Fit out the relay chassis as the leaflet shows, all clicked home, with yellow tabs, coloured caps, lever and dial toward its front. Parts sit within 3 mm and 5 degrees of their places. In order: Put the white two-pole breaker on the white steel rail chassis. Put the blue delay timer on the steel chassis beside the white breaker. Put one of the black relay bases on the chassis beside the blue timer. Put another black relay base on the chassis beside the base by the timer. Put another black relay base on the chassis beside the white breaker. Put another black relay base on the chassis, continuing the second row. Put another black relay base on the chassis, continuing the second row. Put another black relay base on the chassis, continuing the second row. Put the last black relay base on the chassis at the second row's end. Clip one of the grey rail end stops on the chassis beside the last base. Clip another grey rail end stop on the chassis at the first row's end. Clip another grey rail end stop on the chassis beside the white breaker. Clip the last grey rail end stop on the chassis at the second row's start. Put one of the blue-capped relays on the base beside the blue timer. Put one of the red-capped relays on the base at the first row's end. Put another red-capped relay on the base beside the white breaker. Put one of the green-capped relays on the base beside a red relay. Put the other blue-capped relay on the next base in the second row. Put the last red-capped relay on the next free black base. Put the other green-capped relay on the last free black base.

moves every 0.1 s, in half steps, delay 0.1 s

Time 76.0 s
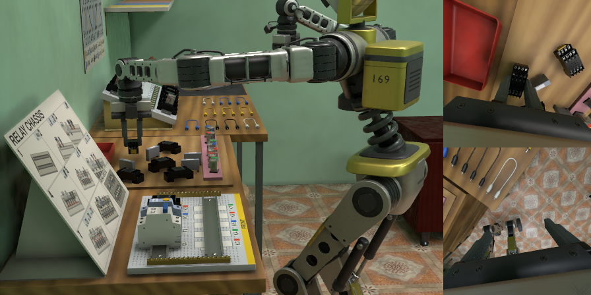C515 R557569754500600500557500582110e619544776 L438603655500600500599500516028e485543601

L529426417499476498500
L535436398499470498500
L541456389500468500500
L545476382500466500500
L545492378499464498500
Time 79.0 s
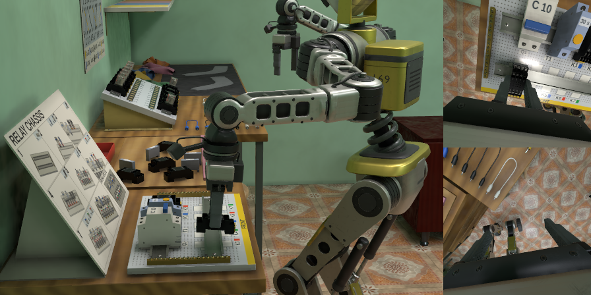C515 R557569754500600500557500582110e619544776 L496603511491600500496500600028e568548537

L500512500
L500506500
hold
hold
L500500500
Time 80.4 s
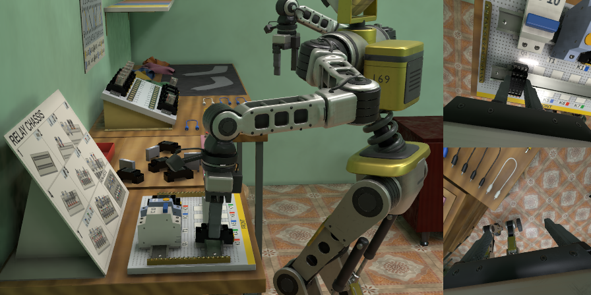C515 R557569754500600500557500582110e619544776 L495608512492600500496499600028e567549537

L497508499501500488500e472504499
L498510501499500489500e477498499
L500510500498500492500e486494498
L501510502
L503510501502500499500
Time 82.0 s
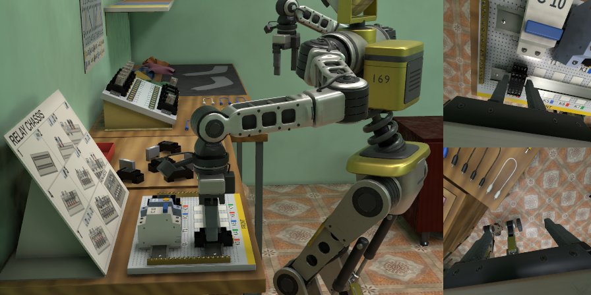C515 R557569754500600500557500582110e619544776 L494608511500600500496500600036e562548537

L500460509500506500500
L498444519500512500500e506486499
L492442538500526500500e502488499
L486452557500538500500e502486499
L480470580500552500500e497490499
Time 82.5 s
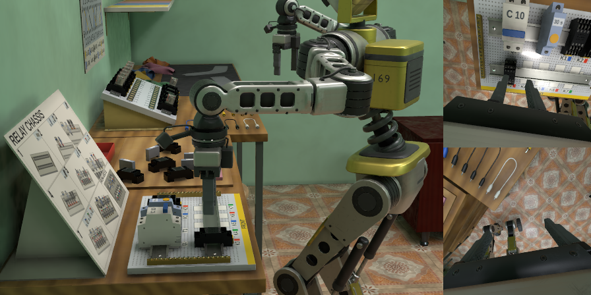C515 R557569754500600500557500582110e619543776 L493596518500600500511500599036e563545536

L478484597500562500504e491500500
L478496606500566500500e482502500
L481502607502568499500e473502500
L481500607502570499500
L479496608502570499500
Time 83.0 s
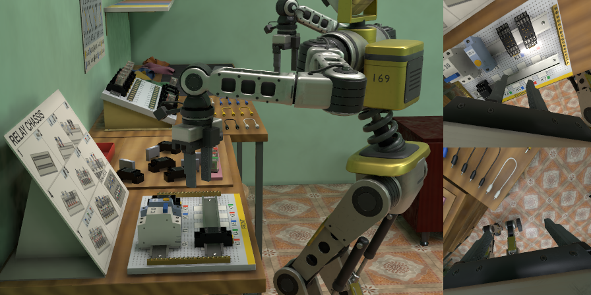C515 R557570754500600500557500582110e619543776 L487593545500600500565500576040e559544536

L479496608500570500500
L481496607500570500500e443498507
L483496606502570499503e438500510
L483498606502570499500e433498514
L483500603502570499497e430494518
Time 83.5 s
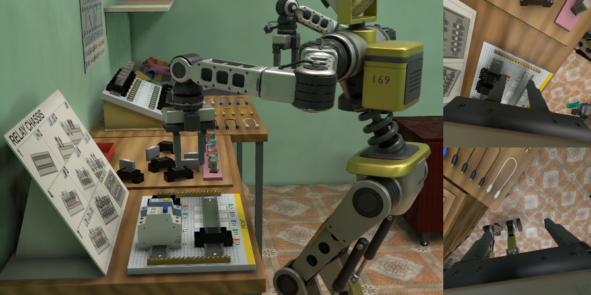C515 R557570754500600500557500582110e619544776 L481592574500600500598500518043e545543538

L484502600501570502500e429490523
L483502603500570500500e422494531
L481500607502570499500
L478500610502570499500
L477502613500568500500
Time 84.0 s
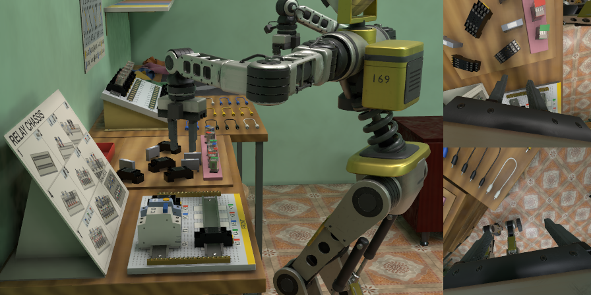C515 R557569754500600500557500582110e619544776 L476592603500600500588499452040e523541545

L476502614501568502504
L477502613503570501500
L480500609502570499497e430488583
L482498608500570500500
L481498607501570502500
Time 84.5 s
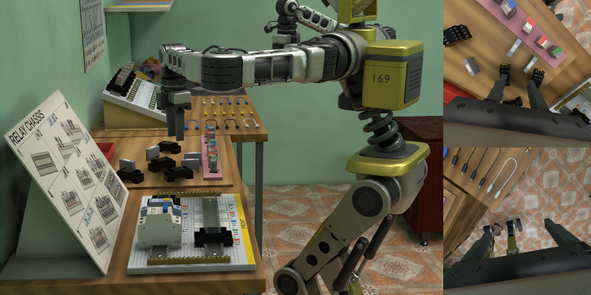C515 R557569754500600500557500582110e619543776 L469592637500600500533500406041e496537570

L482504604500570500500
L480512605500568500500
L482520604501564502500
L480532592503556501500
L480540578503548501500e485510575
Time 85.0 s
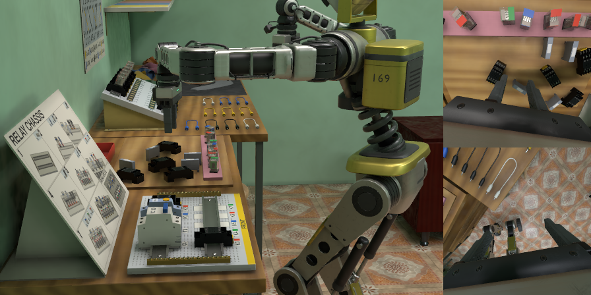C515 R557569754500600500557500582110e619543776 L464596662500600499477499403041e487538592

L485542557501538502500
L490536541501528502500
L494526523500518500500
L497514511500510500500
L497506504
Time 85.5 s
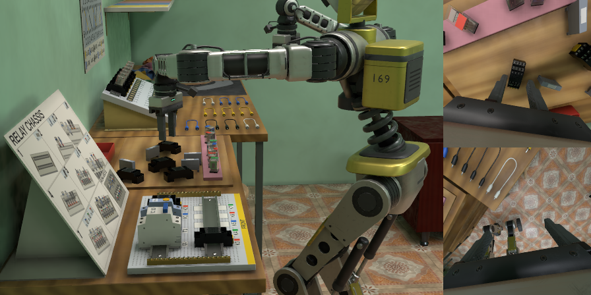C515 R557569754500600500557500582110e619543776 L461605675500600500450500413041e485542607

hold
L500500500
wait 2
L500506500500498500500
L502514499500496500500
L503522501
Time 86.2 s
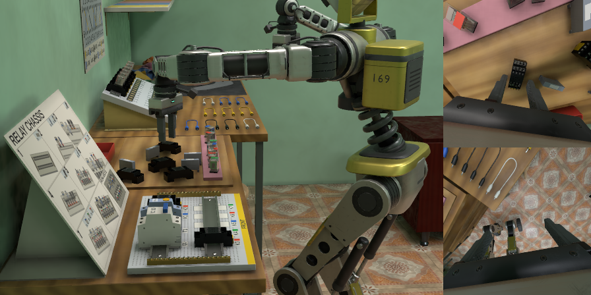C515 R557569754500600500557500582110e619543776 L461606675500600500451500413041e485542608

L503524501
L502520499
L500512500
L500506500
L500502500
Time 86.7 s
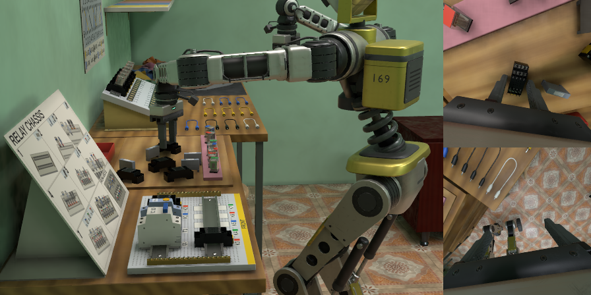C515 R557569754500600500557500582110e619543776 L461611675500600500451500413041e485544608

hold
L500500500500500500460
hold
hold
L500500500
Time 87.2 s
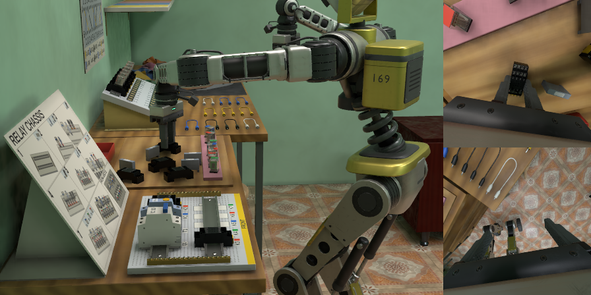C515 R557569754500600500557500582110e619543776 L461611675500600500451500413028e485545608

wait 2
L500490500
L502476499
L502456495501494502500
L504444487500488500500
L510448468500476500500
L515460447500462500500
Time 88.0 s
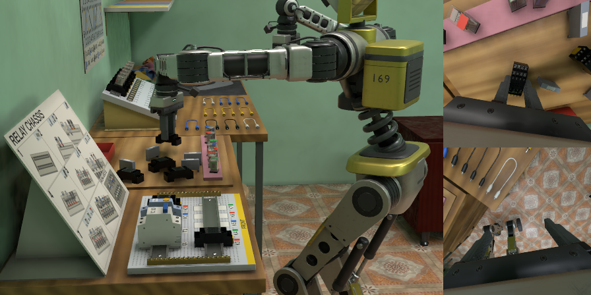C515 R557569754500600500557500582110e619543776 L462601673500600500457500410028e485540603

L520480425500448500500
L521498406499436498500
L521504397499430498500
L522502394500426500500
L519500393500426500500
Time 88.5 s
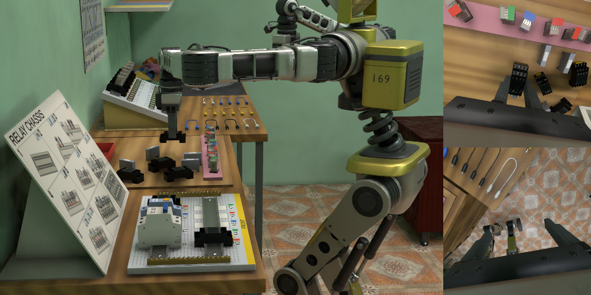C515 R557569754500600500557500582110e619543776 L467598652500600500505500400028e489539584

L517500394500426500500
L519500393500426500500
L521498392500426500500
L521500392500426500500
L520502395500426500500
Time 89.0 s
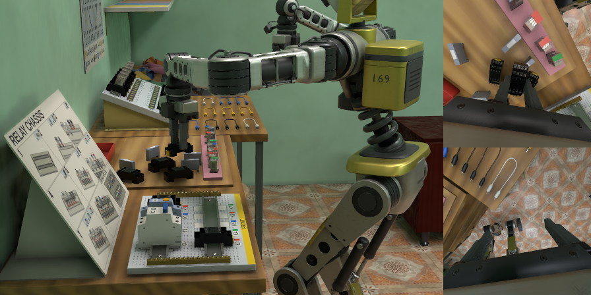C515 R557569754500600500557500582110e619543776 L473598623499600500569501428028e506540558

L522502394501426502500
Re499500498 L522502394501426502500e592508443
L523500396501426502500
L522500399503426501500
L523500396501426502500
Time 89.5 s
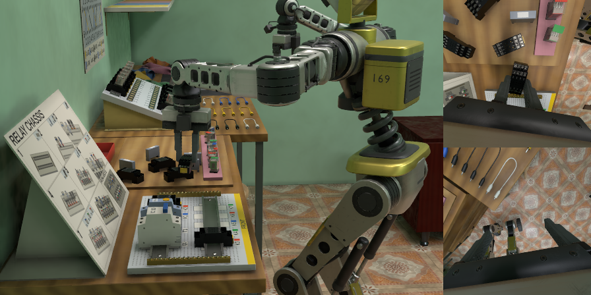C515 R557569754500600500557500582110e619544776 L479598594497600500599503490028e531541542

L522498394501428502500e586504478
L522498394503428501500e582508485
L524500393503426501500e579510491
L523502391501426502500e570504495
L521504392504426503500e563506499
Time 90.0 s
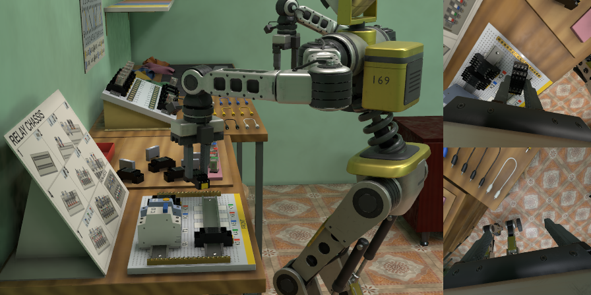C515 R557569754500600500557500582110e619544776 L486598565496600500582503558028e555542536

L522500394504428503500e553508502
L523496396504430503500e547504503
L520498404502434504500e533502503
L516502413502442504500e522502502
L512502431503454501500e514502502
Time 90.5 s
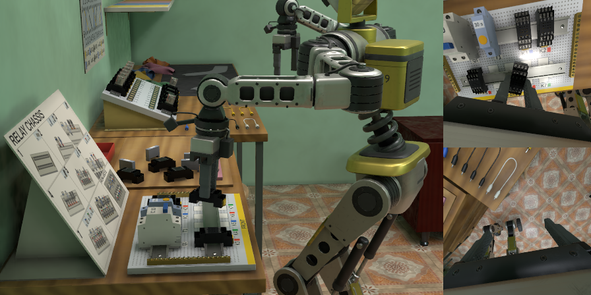C515 R557570754500600500557500582110e619544776 L493598534492600500522502598028e570544537

L509504448503464501500e503504501
L505512466501476502500e503508501
L503524480500486500500
L502528490500494500500
L498526496
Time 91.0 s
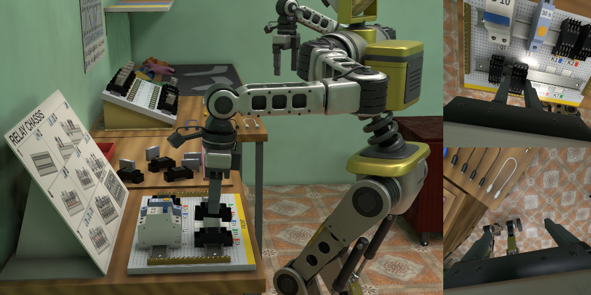C515 R557570754500600500557500582110e619544776 L495601523492600500496500600028e570545537

L500520500
L502512499
L502506499
L502504499
hold
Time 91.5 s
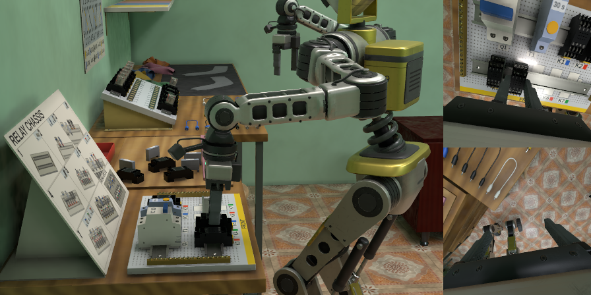C515 R557569754500600500557500582110e619544776 L495606523492600500496500600028e570546537

hold
hold
L500498500500498500500
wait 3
L500502500
hold
